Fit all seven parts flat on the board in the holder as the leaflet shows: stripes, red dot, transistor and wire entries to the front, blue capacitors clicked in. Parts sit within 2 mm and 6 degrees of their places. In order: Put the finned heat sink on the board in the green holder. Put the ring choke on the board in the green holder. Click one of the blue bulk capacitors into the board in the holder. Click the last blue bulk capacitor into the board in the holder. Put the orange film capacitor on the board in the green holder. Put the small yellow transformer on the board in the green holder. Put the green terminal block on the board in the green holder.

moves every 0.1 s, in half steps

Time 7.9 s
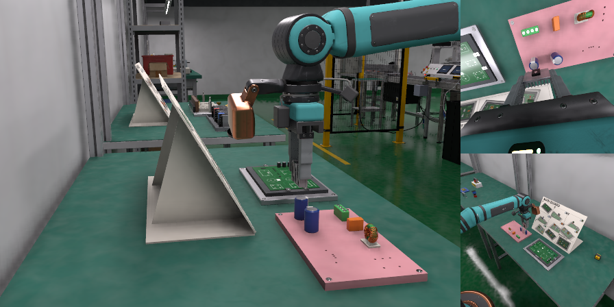C513 R530553445500600499514499401049

R478502654
R478500654
R482498656
R483498658
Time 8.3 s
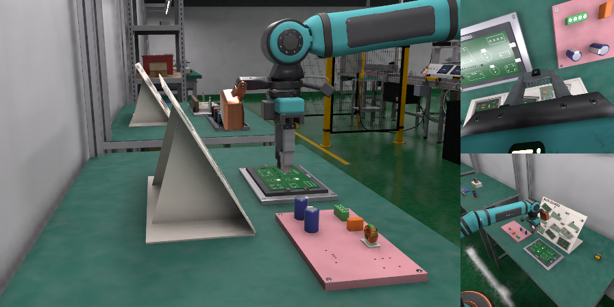C513 R526553470501600499515499401049

R483500658
R482504656
R484510655
R485522650
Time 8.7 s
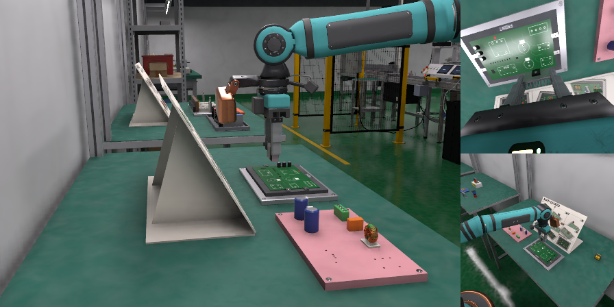C513 R523554500500600499515499401049

R484536641
R485548614
R491556576
R497548538
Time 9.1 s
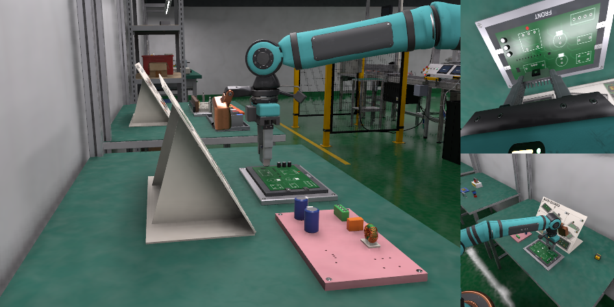C513 R520562518501600499514499401049

R502528513501498502500
hold
R502500499
hold
hold
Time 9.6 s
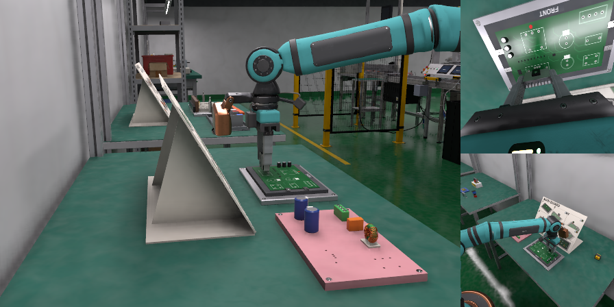C513 R520565519500600500515500401049

hold
hold
R502496496
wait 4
R503502498
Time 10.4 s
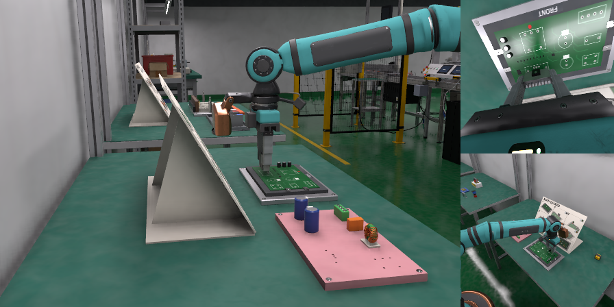C513 R520565518500600500515500401049

R502506496
R502510496
R501510497
R502510499
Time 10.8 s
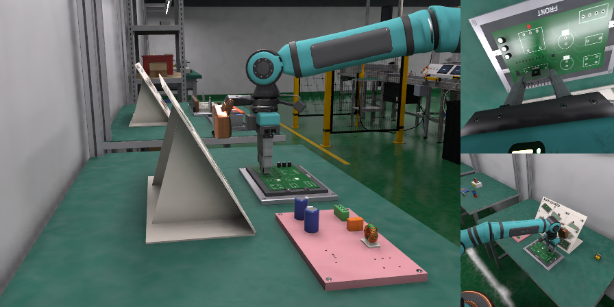C513 R520567518500600500515500401049

R502508499
hold
R502500499
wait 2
R502500499500500500514
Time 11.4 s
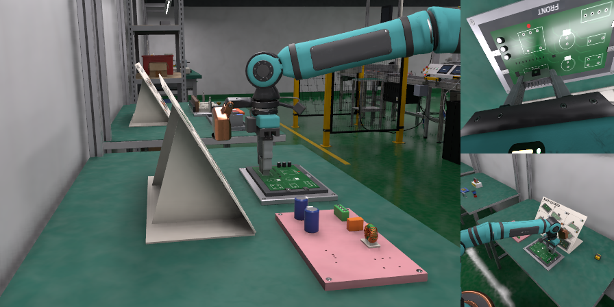C513 R520568518500600500515500401049

R502500499500500500513
hold
hold
R503484498
